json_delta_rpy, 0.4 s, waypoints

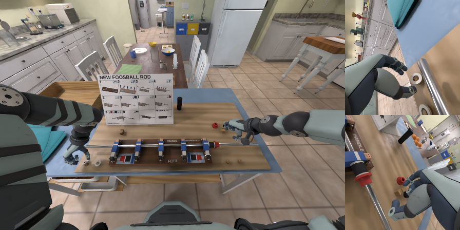R 441 -291 933, -1 0 -100, 94 35 -1, 24, tips 14 14 91, 14 65 92, 5 36 62, -8 34 55. L 354 420 871, -30 -14 -94, 35 -94 3, 38, tips 12 -14 104, 20 -64 105, 6 -64 105, -9 -34 55. Base. Camera 133 -2 1412, 68 -2 -73, -2 -100 0

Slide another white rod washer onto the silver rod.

{"right": {"position": {"x": 0.0, "y": 0.1, "z": 0.0}, "thumb": {"thumb_x": 0.0, "thumb_y": 0.1, "thumb_z": 0.0}, "middle": {"middle_x": 0.0, "middle_y": -0.3, "middle_z": 0.3}, "ring": {"ring_x": 0.0, "ring_y": 0.0, "ring_z": 0.1}}, "left": {"position": {"x": 8.9, "y": 3.7, "z": -4.0}, "rotation": {"roll": -6.0, "pitch": 15.7, "yaw": 3.6}, "thumb": {"thumb_x": 0.1, "thumb_y": 0.7, "thumb_z": -0.2}, "index": {"index_x": 0.0, "index_y": -0.3, "index_z": -0.5}, "middle": {"middle_x": -0.1, "middle_y": 0.4, "middle_z": 0.7}, "ring": {"ring_x": 0.0, "ring_y": 0.0, "ring_z": 0.1}}, "base": {"forward": 0.0, "left": 0.1, "turn_left": 0.0}}
